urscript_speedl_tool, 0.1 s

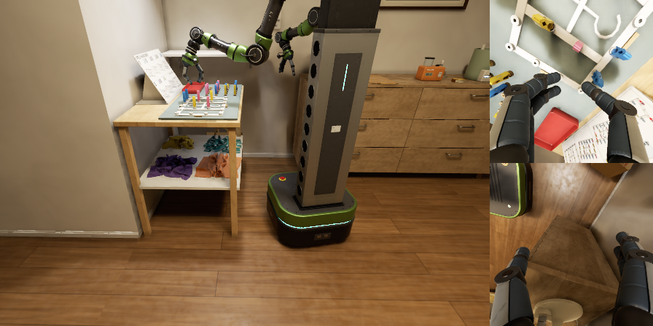R 307 321 1967, 6 100 3, -50 0 86, 126, tips 0 -75 146, 12 74 147, -12 74 147. L -286 300 1529, 12 99 4, -90 13 -42, 31, tips 0 24 145, 12 -24 146, -12 -23 146. Base. Camera 1188, 0 48 88, 100 0 0

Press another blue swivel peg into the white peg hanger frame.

speedl(in_tool([0.000, 0.000, 0.000, 0.00, 0.00, 0.00]), a=5) # right
rq_move(0) # right
set_thumb([0.000, 0.000, 0.000]) # right
set_index([0.000, 0.000, 0.000]) # right
set_middle([0.000, 0.000, 0.000]) # right
speedl(in_tool([-0.114, -0.212, 0.031, 0.00, 0.00, 0.00]), a=5) # left
rq_move(192) # left
set_thumb([0.000, 0.000, 0.000]) # left
set_index([0.000, 0.000, 0.000]) # left
set_middle([0.000, 0.000, 0.000]) # left
set_base([0.000, 0.000, 0.00])
